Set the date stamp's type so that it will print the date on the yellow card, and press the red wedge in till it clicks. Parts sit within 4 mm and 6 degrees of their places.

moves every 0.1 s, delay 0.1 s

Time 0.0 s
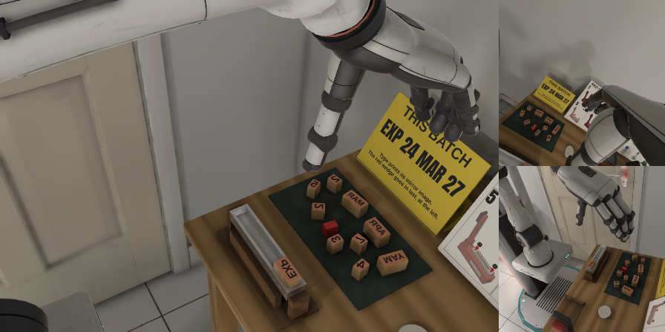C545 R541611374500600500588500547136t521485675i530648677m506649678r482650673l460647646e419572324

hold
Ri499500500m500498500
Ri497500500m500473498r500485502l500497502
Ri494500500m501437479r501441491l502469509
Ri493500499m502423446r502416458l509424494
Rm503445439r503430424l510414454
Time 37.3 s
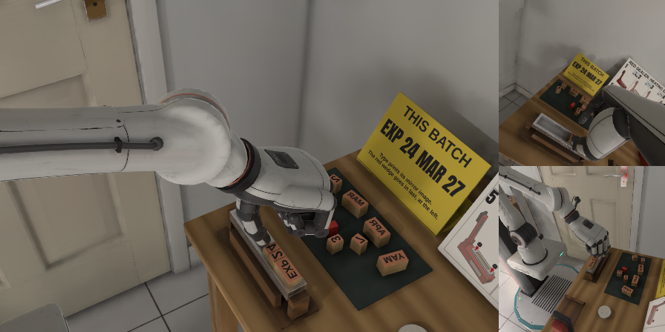C545 R516665384500600500588500548016t521540677i522594678m509561605r486557593l470555585e403573312

R526498525501497500500
R526499525501497500500
R525501525501496499500
R524504525501496499500
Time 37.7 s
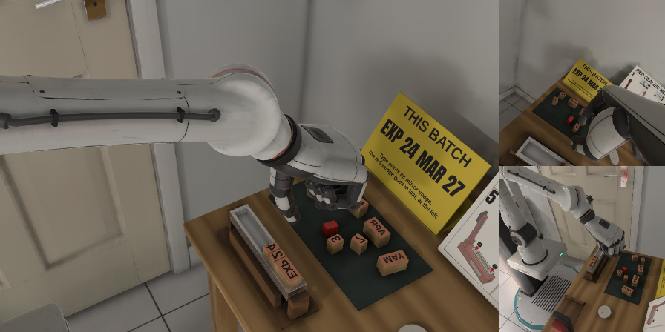C545 R528664394499600499585502552016t521540677i522594678m509561605r486557593l470555585e417571320

R524507523501497499500
R525510523501497499500
R526512523501496499500
R526513522501496499500
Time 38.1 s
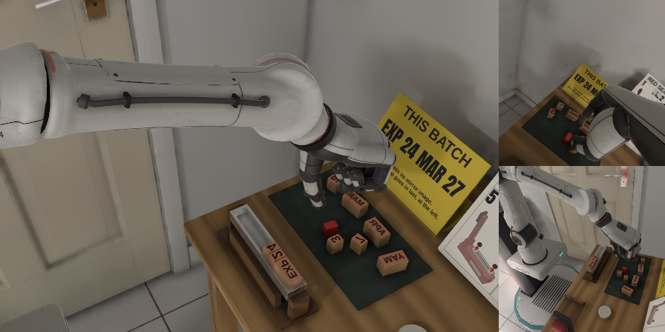C545 R539668405499600499582502557016t521540677i522594678m509561605r486557593l470555585e430572328

R522512519502497499500
R518512517502498499500
R514511513501498499500
R510510508
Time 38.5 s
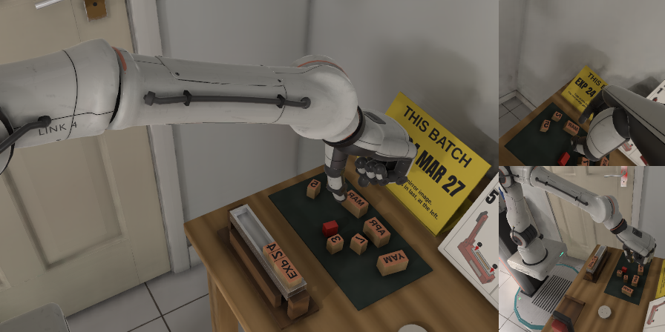C545 R548674413498600499580502561016t521540677i522594678m509561605r486557593l470555585e442575336

R506510504
R502511502
R501509501501500499500
R500508501
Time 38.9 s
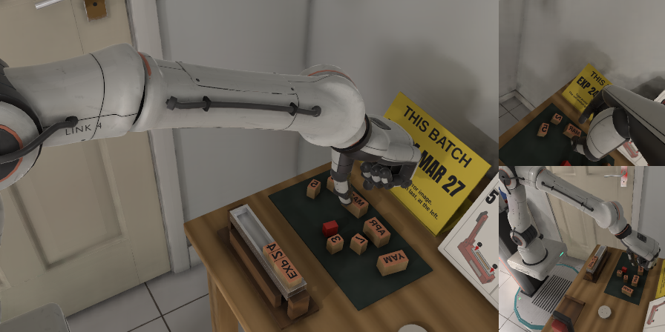C545 R550679415499600499579501561016t521540677i522594678m509561605r486557593l470555585e447577339

R500509500
R499509499
R499508499
R499506500
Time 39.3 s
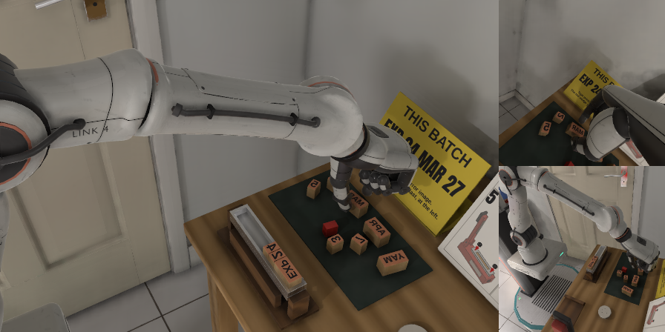C545 R551683416499600500579501561016t521540677i522594678m509561605r486557593l470555585e448577340

R499505500
hold
R500500499
hold
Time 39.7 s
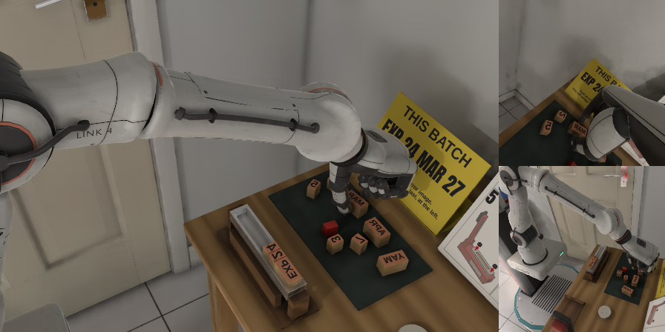C545 R551685416499600500579501561016t521540677i522594678m509561605r486557593l470555585e449578340

Rt500505500i499496500
R499499499
Ri500496500
Rt500504500i500495500
Rt500504500
